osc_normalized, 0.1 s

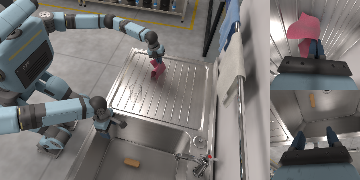R 702 -270 1025, 17 0 -98, 0 -100 0, 65. L 818 297 991, 38 1 -92, 92 3 38, 2. Camera 944 -663 1831, -19 62 -76, 96 29 0

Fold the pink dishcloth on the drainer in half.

[0.000, 0.000, 0.000, 0.000, 0.000, 0.000, -0.38, 0.056, 0.016, 0.024, 0.004, -0.014, 0.006, 0.89]
